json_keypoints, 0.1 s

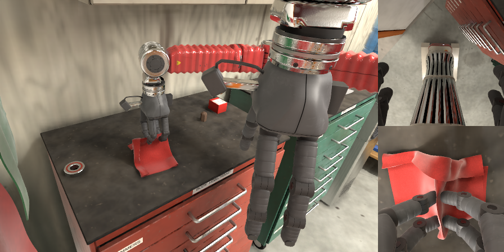R 631 -344 59, 0 0 -100, 58 -81 0, 0, tips 18 -9 144, 18 7 142, -18 8 144, -18 -8 143. L 399 -5 266, 0 0 -100, 0 -100 0, 126, tips 18 74 147, 18 -74 147, -18 -74 147, -18 74 147. Camera 477 235 479, 8 -84 -53, -99 -14 7
{"right": {"points": [631.5, -344.2, 178.8, 625.3, -336.4, 58.8, 636.9, -352.6, 58.8], "thumb": [18.2, -8.5, 143.7], "index": [18.4, 6.6, 142.4], "middle": [-18.4, 8.2, 143.5], "ring": [-18.4, -7.8, 143.3]}, "left": {"points": [399.5, -5.1, 386.1, 399.4, -78.2, 266.1, 399.4, 67.9, 266.1], "thumb": [18.4, 74.0, 146.6], "index": [18.4, -74.1, 146.5], "middle": [-18.4, -74.1, 146.5], "ring": [-18.4, 74.1, 146.5]}}

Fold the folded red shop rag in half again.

{"right": {"points": [636.9, -351.7, 209.5, 638.3, -353.9, 89.1, 649.8, -370.1, 91.2], "thumb": [18.2, 12.6, 131.6], "index": [18.4, -21.2, 125.2], "middle": [-18.4, -21.8, 125.0], "ring": [-18.4, 22.1, 125.0]}, "left": {"points": [399.2, -5.2, 386.1, 399.1, -78.3, 266.2, 399.1, 67.8, 266.1]}}
